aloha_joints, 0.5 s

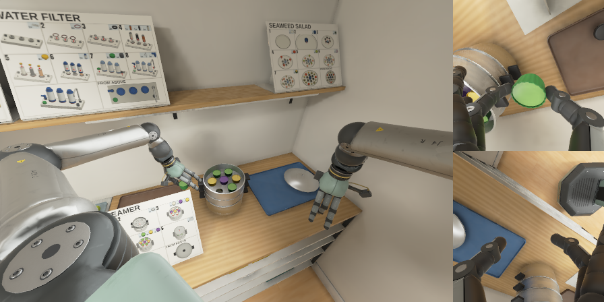R joints 114 2 -127 71 -63 34 -23, 618 -33 281, 0 0 -100, -100 -5 0, 62, tips 0 -41 145, 23 100 132, 0 39 146, -23 100 132. L joints 89 95 -95 106 -71 3 33, 419 527 203, 20 -13 -97, -35 92 -20, 42, tips 0 31 144, 23 -87 141, 0 -29 146, -23 -87 140. Torso joints 887. Base. Head 36 35. Camera 127 55 770, 66 47 -58, 58 -81 0
[1.550, 1.653, -1.663, 1.848, -1.235, 0.059, 0.578, 0.34, 0.000, 0.031, 0.144, 0.023, -0.087, 0.141, 0.000, -0.029, 0.146, -0.023, -0.087, 0.140, 1.992, 0.034, -2.209, 1.241, -1.100, 0.595, -0.404, 0.49, 0.000, -0.041, 0.145, 0.023, 0.100, 0.132, 0.000, 0.039, 0.146, -0.023, 0.100, 0.132, 0.887, 0.000, 0.000, 0.000, 0.621, 0.618]

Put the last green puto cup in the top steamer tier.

[1.572, 1.537, -1.598, 1.906, -1.302, 0.049, 0.748, 0.22, 0.000, 0.027, 0.144, 0.023, -0.087, 0.140, 0.000, -0.023, 0.145, -0.023, -0.087, 0.140, 1.992, 0.034, -2.208, 1.242, -1.100, 0.595, -0.403, 0.49, 0.000, -0.041, 0.145, 0.023, 0.102, 0.129, 0.000, 0.039, 0.146, -0.023, 0.102, 0.129, 0.887, 0.000, 0.000, 0.000, 0.619, 0.619]
